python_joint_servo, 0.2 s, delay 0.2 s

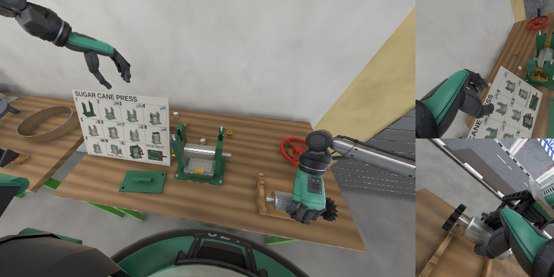R joints 65 64 -86 117 99 -101 -127, 261 -246 101, 0 -1 -100, -100 -2 0, 49, tips 16 12 125, 21 76 125, 4 76 125, -13 76 121, -28 73 109. L joints 73 84 -53 101 104 -73 -19, 462 374 350, 0 -1 -100, -81 59 0, 42, tips 15 -19 125, 21 -76 125, 4 -75 125, -12 -76 122, -27 -78 109. Torso joints 340. Base. Head 10 48. Camera 95 13 573, 63 12 -77, 17 -98 -1
right.servo_j([1.138, 1.123, -1.496, 2.050, 1.736, -1.756, -2.211])
right.gripper.move(0.049)
right.move_thumb(0.016, 0.012, 0.125)
right.move_index(0.021, 0.076, 0.125)
right.move_middle(0.004, 0.076, 0.125)
right.move_ring(-0.013, 0.076, 0.121)
right.move_little(-0.028, 0.073, 0.109)
left.servo_j([1.272, 1.464, -0.917, 1.758, 1.815, -1.276, -0.335])
left.gripper.move(0.042)
left.move_thumb(0.015, -0.019, 0.125)
left.move_index(0.021, -0.076, 0.125)
left.move_middle(0.004, -0.075, 0.125)
left.move_ring(-0.012, -0.076, 0.122)
left.move_little(-0.027, -0.078, 0.109)
torso.move(0.340)
base.move(0.000, 0.000, 0.000)
head.move(0.174, 0.839)

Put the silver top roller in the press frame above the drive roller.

right.servo_j([1.170, 1.134, -1.450, 2.080, 1.814, -1.780, -2.125])
right.gripper.move(0.034)
right.move_thumb(0.014, 0.044, 0.118)
right.move_index(0.021, 0.058, 0.122)
right.move_middle(0.004, 0.066, 0.122)
right.move_ring(-0.013, 0.073, 0.121)
right.move_little(-0.027, 0.072, 0.109)
left.servo_j([1.270, 1.467, -0.917, 1.758, 1.818, -1.274, -0.338])
left.move_thumb(0.016, -0.018, 0.125)
